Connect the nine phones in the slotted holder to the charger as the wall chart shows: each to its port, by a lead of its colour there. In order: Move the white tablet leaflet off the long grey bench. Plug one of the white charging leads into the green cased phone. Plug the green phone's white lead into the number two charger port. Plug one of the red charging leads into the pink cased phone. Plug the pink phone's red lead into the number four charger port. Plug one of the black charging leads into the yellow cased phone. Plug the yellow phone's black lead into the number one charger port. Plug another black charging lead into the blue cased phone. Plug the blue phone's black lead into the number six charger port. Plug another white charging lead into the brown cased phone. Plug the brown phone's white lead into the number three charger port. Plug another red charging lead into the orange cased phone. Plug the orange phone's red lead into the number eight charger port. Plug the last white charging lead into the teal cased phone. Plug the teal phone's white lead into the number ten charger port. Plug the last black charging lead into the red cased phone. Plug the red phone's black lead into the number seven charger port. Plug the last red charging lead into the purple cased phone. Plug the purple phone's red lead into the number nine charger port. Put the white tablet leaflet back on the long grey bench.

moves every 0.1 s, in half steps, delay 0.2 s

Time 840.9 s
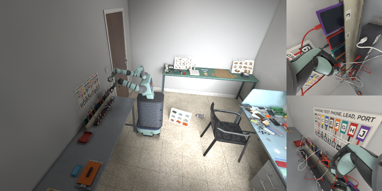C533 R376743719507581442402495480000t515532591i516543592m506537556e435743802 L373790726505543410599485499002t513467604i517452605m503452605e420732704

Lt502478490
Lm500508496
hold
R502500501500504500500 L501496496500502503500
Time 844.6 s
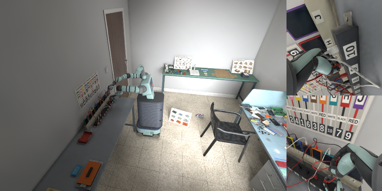C533 R370778718486581443401495516000t515532591i516543592m506537556e433758804 L367821715471544415596511473002t512467604i519453605m503452605e414753692

L506490502
L506494505
hold
L503496502
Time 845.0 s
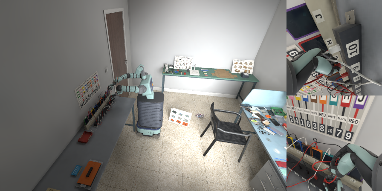C533 R370778718486581444401495516000t515532591i516543592m506537556e433758804 L368820715471544415596509472002t512467604i519453605m503452605e414752691

hold
hold
L503498500
L503500500
L503502500
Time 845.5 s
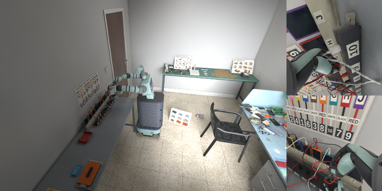C533 R370778718486581444401495516000t515532591i516543592m506537556e433758804 L368820715471544415596509472002t512467604i519453605m503452605e414752692

L503504502
L504506501502500504500
L503506500502500507500
L503504500501500506500
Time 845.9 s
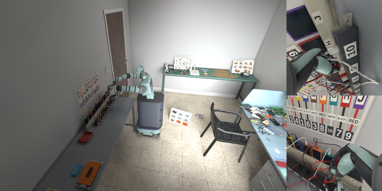C533 R370778718486581444401495516000t515532591i516543592m506537556e433758804 L368822715471544415596511473002t512467604i519453605m503452605e414753692

hold
hold
L501504498498500493500
L501508498497500490500
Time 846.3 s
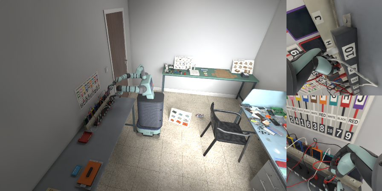C533 R370778718486581444401495516000t515532591i516543592m506537556e433758804 L368822715470544415595513473002t512467604i519454605m503452606e414754692

L503510500497500490500
L504510498497500490500
L502512497499500492500
L502514497499500494500
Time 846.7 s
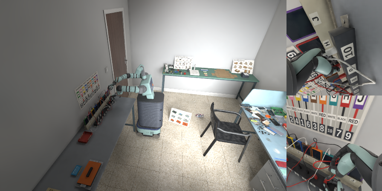C533 R370778718486581443401495516000t515532591i516543592m506537556e433758804 L368823715473544414596506473002t511467604i519453605m503452606e414754692

hold
hold
hold
L504502498t506469483i498521490m501512494
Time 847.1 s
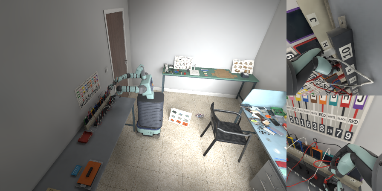C533 R370778718486581443401495516000t515532591i516543592m506537556e433758804 L368824715473544414596504473002t511467604i519453605m503452606e414755692

L503498500t505479490i498513494m501507496
L501498498t503498498i499499499m501497499
R504494501 L503496500t502512500i501489500m500490499
R505490504 L506488515t502514500i501487500m500489500
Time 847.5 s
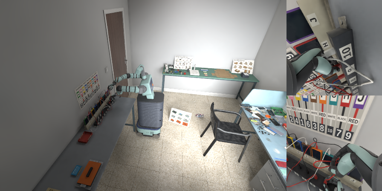C533 R370778718486581444401495516000t515532591i516543592m506537556e433758804 L368824715474545414596504473003t511468604i517452605m503451605e414755692

R503486505 L512478530t501515501i501488501m501491501
R504488508 L522464530503500500500t500507500i500495500m501496500
R505490507 L531450525506500499500t500501500i500499500m501499500
L545444510508498496500i500501500
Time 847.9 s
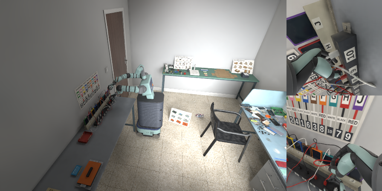C533 R370776718486581444401495516000t515532591i516543592m506537556e433757805 L370820720474545415596504472030t513482604i518439605m503440605e414752694

L558442495512496494500
L576444479519494492500
L591448460527494488500
R503498500 L588446437533492488500
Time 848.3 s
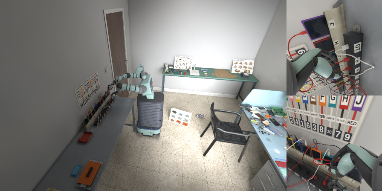C533 R370776719486581443401495516000t515532591i516543592m506537556e433757805 L382808719477555420597503474028t513481604i518440605m504440605e417739689

R501500498502502501500 L574442416536492487500
R498502496 L538440397537494489500
R498504493500502503500 L504438386536498490500
R497506490500504503500 L488434383535498492500
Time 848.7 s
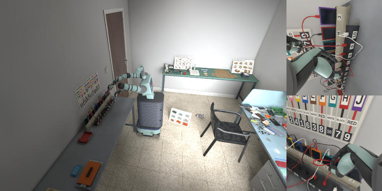C533 R370776718486582444402494517000t515532591i516543592m506537556e433757804 L397797702485576437597501478028t513481604i518440605m504440605e431730657

R496506492502504504500 L486424392535498495500
R492504491502506507500 L495402429537500501500
R487504487504508508500 L502382471540502511500
R485506483505510509500 L509374505539502518500
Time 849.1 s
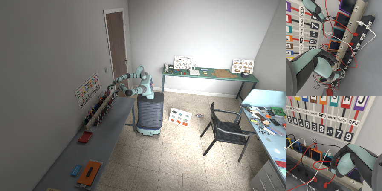C533 R368778716482582445402491520000t515532591i516543592m506537556e433757802 L394784682489590458598502478028t513481604i518440605m504440605e454734632

R485506480506512512500i500497499m500500501 L514374524538502520500
R484504482506510512500t500496506i499505506m500500502 L515378532536502519500
R485502483504510511500t500479513i497524513 L515386532533502519500
R490500487504508508500t501468513i496535512m499500502 L512410527526502516500
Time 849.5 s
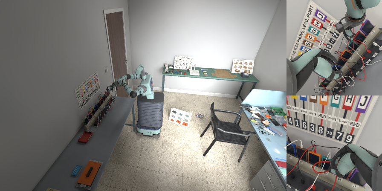C533 R363780711471582451405482527000t514532592i516543594m506537557e435757791 L396753685475596491595523480028t513481604i518440605m504440605e470736625

R493498492502506507500t499471507i498532506m499500504 L509434520520500511500
R496496499t498482501 L506460515511500506500
R496494505500502503500t498491499i501507499 L504482508503500502500
R497492508m500500501 L503492505502500501500
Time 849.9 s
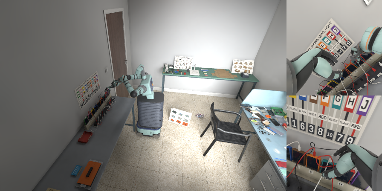C533 R361780709465582454407478531044t514501605i512579606m505537561e436757786 L397739689467594505593534484028t513481604i518440605m504440605e471735625

R497490508 L503496502
R498488506
R499488507
R501486508
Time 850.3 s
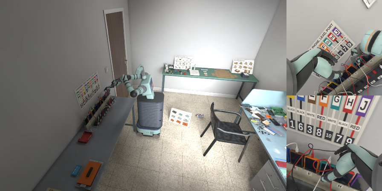C533 R359779710464582455408477531052t513496604i513583605m505537562e436757786 L397738690466594506592535484028t513481604i518440605m504440605e470735625

R501482511
R509468517
R515454522
R519446525e497472526
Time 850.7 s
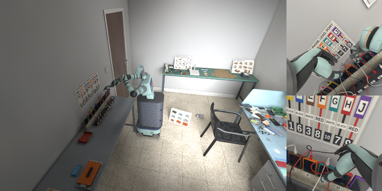C533 R359775712464582455408477531052t513496604i513583605m505537562e436755788 L397738690466594506593535484028t513481604i518440605m504440605e470735625

R520442526
R519434528
R515428530
R509438527
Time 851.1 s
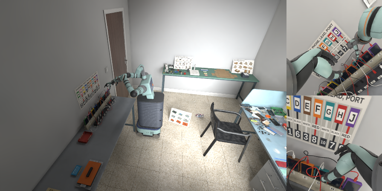C533 R362765717464581455408477531052t513496604i513583605m505537562e435750794 L398738690466594506593535484028t513481604i518440605m504440605e471734625

R507452521
R505472509
hold
hold
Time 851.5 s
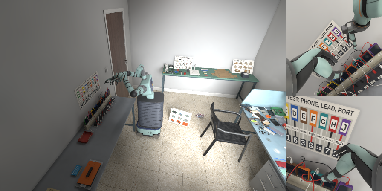C533 R364753722464582454408477531052t513496604i513583605m505537562e436744798 L397738690466594506593535484028t513481604i518440605m504440605e471734625

hold
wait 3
L503496505
hold
L503496502
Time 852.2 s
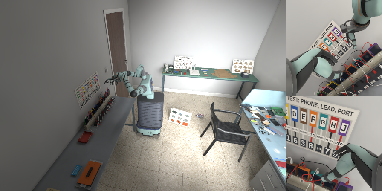C533 R364753722464582455408477531052t513496604i513583605m505537562e436744798 L398738690466594506593535484028t513481604i518440605m504440605e470734625

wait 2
R513496523503500500500
R522494546506500499500
R534490570511500499500e498492567
R545488592514500498500e503486587
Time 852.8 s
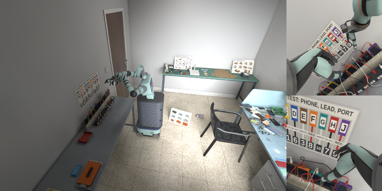C533 R364753723464582455408477531052t513496604i513583605m505537562e436744800 L397738690466594506593535484028t513481604i518440605m504440605e470734625

R550488604517500498500e510488597
R553488611517500498500e517488598
R554490612518500497500e525486597
R554488612520500498500
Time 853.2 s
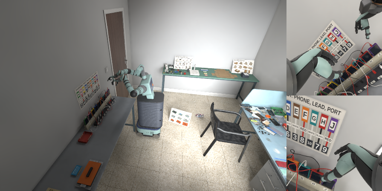C533 R374751745464586465408473528052t513495604i513583605m505537562e438741824 L398738690466594506593535484028t513481604i518440605m504440605e470734625

R553488611520502498500
R553488611518502497500
R554488612518500497500
R554488612518500497500
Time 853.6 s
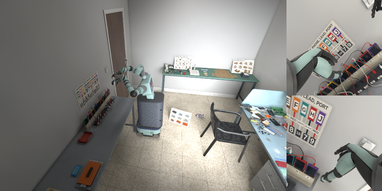C533 R386749769464590477408470525052t513495604i513583605m505537562e447738845 L398738690466594506593535484028t513481604i518440605m504440605e470734625

R554488612518502497500
R554488612520502498500
R554490612520500498500
R553488611518500497500
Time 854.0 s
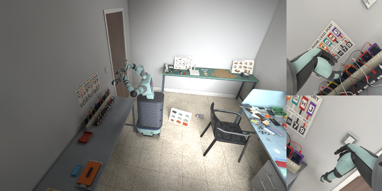C533 R397747794465593489408468522052t513495604i513583605m505537562e463736863 L398738690466594506593535484028t513481604i518440605m504440605e470734625

R550488604517502498500
R545490594515502497500
R536492574512500497500
R525492548508500499500
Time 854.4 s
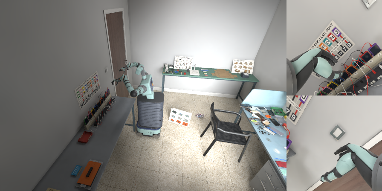C533 R408746817465594501408465518052t513495604i513583605m505537562e483737875 L398738690466594506592535484028t513481604i518440605m504440605e470734625

R514494524
hold
hold
hold
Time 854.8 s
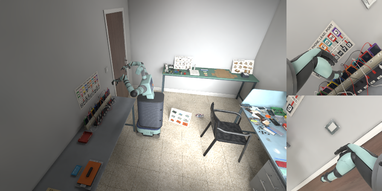C533 R413745826466594505408465516052t513495604i513583605m505537562e491737878 L398738690466594506593535484028t513481604i518440605m504440605e470734625

hold
Rt500499500i501501500m500500504
Rt500498500i502503500m499504519
Rt500496499i504505499m499522536
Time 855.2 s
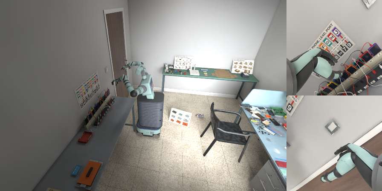C533 R413745826466594506407466516052t513495604i513583605m505537563e491737878 L398738690466594506593535484028t513481604i518440605m504440605e470734625

Rt500495499i504505499m499543536
Rm502546522
Ri501501500m499532507
Rm499516500
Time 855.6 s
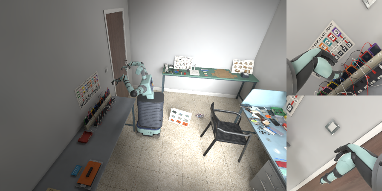C533 R413745826466594506407466516079t513490603i518589604m504574605e491737878 L398738690466594506593535484028t513481604i518440605m504440605e470734625

hold
B499500499
R502498501 B495501490
B487503474
